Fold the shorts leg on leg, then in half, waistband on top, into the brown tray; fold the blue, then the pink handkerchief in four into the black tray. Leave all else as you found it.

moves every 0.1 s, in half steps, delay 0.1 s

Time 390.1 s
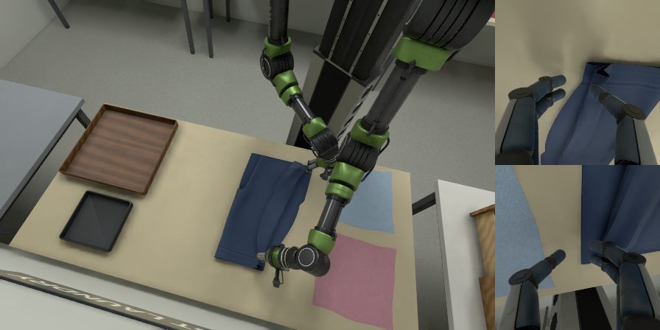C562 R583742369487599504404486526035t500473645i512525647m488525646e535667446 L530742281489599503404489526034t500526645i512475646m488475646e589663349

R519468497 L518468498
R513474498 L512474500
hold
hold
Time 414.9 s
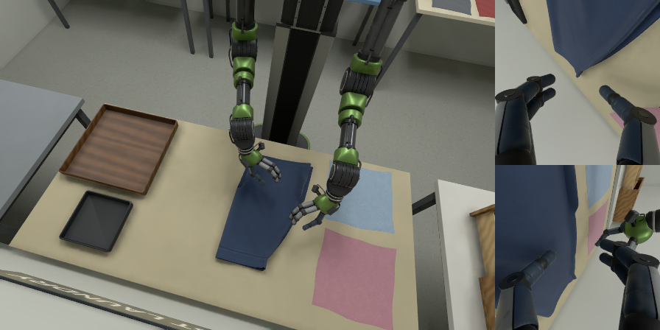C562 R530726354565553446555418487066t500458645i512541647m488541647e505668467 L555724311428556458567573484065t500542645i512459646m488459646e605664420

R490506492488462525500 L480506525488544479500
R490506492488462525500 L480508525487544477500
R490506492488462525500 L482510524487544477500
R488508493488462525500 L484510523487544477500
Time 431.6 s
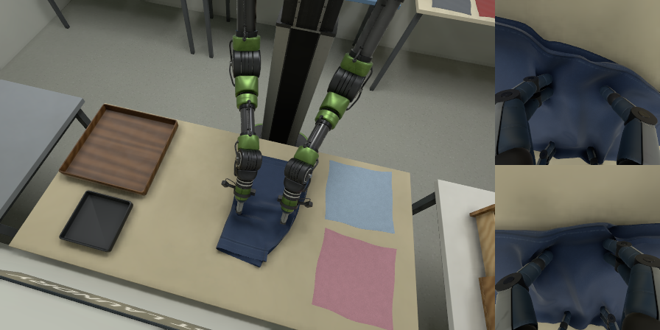C562 R505750341500600500526500597076t500453645i512546646m488547646e506660438 L546749330500600500474500403064t500539645i512458646m488458646e593661416

Rt500505500i500497500m500496500 Li500510500m500509500
R501500504t500509500i500493500m500493501 Lt500498500m500506500
L499498503t500499501
Ri500494500m500494500 Lt500500501
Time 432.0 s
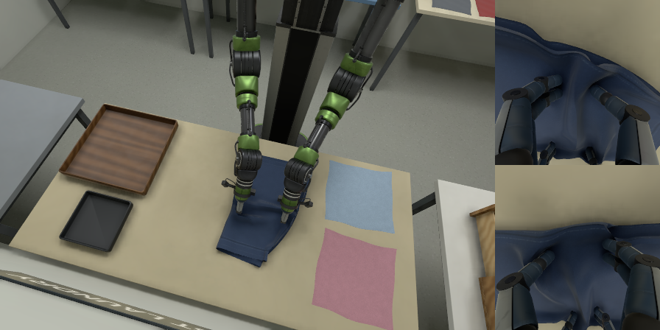C562 R505750341500600500526500597070t500458645i512544646m488545646e506660438 L546750330500600500474500403040t500527643i512470646m488471646e593661416

Rt500503500i500495500m500495500 L500500500t500501501
R500502500 Lt500501501m500500501
Li500500501
hold
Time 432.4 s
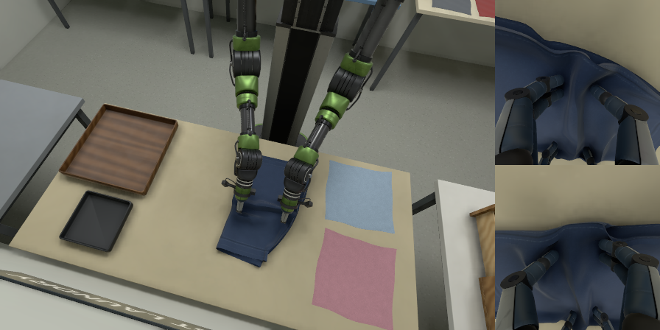C562 R505750341500600500526500597060t500463645i512539646m488540646e506660438 L546749330500600500474500403039t500528644i512472646m488472646e593661416

hold
R499500503 Li500501500
hold
hold
L499500503
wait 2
L501500502
Rt500502500i500497500m500497500
R501496502t500508499i500492500m500492500 L501496502t500502500i500499500m500499500
R501490502t500516497i500486498m500486498 L501490502t500505500i500496500m500496500
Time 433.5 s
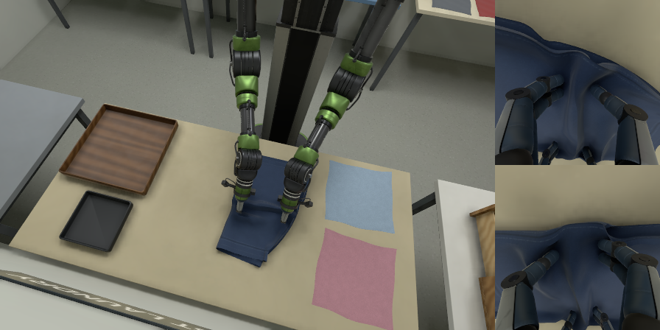C562 R505749341500600500526500597058t500463645i512538646m488539646e506660438 L546749330500600500474500403039t500528645i512472646m488472646e593661416

R501480502t500520495i500483497m500482497 L501478502t500507500i500495500m500494500
R501468502t500513497i500488498m500487498 L501468502
R501460502t500505500i500494500m500494500 L499460503i500497500
R501458502500502500500t500483504i500512502m500512502 L499460503
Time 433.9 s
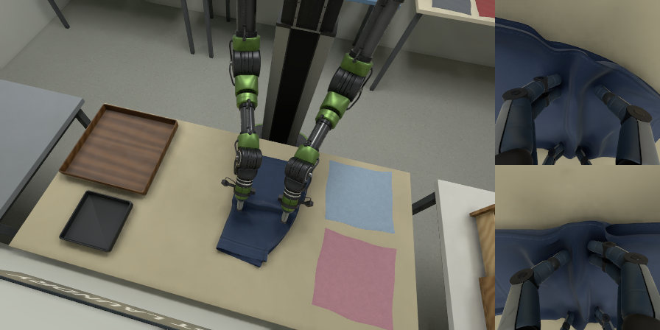C562 R505747341501600500526500597023t500482641i512522644m488522644e506661440 L546747330500600500474500403049t500534645i512468646m488468646e593661417

R499468503501506497500t500482504 L501468502501496502500
Ri500511502
R498492501 L503492501503496501500
hold
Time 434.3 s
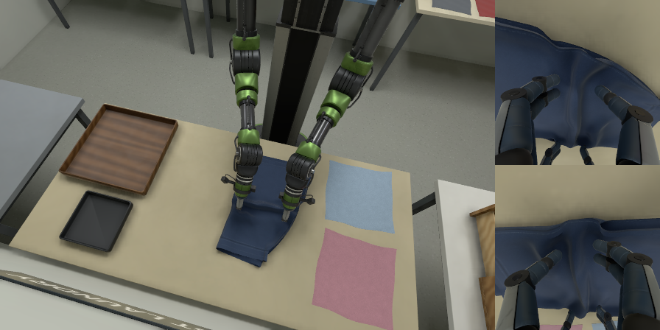C562 R505742341501600500528500596049t500467645i512532646m488533646e506662441 L546742330500600500476500403052t500535645i512466646m488467646e594662418

hold
hold
R499496503501504497500 L501496502501496502500
R497494502501510494500 L503494501504490502500
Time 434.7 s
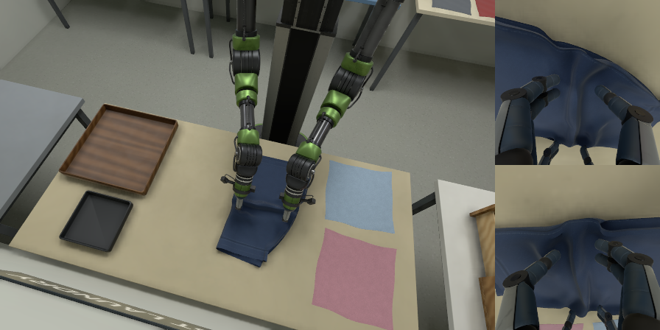C562 R505742341502600500528499596052t500465645i512534647m488534646e506662441 L546741330500600501476501403052t500535645i512466646m488466646e594662418

R494492502503520491500 L504492499505480504500
R491488501504528488500 L506490498508472504500
R488488503506534484500 L508490497509464506500
R488486503505540482500 L509488496512458507500
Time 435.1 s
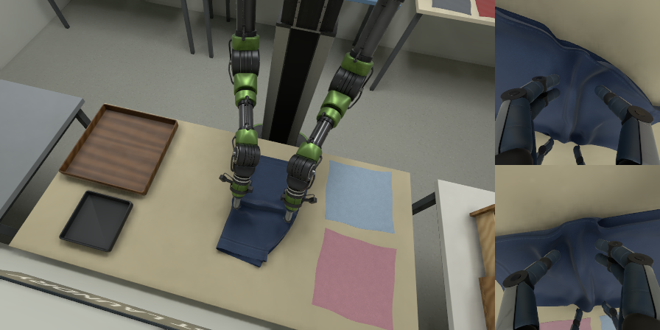C562 R504740341507600501539496592052t500465645i512534647m488534646e506661441 L547740330497600504487504401052t500535645i512466646m488466646e594662417

R486486504507542481500 L512488497512454507500
R486484504508544483500 L512488497512454507500
R486486504508544483500 L512488497509452506500
R488488503508546483500 L509488496508452504500
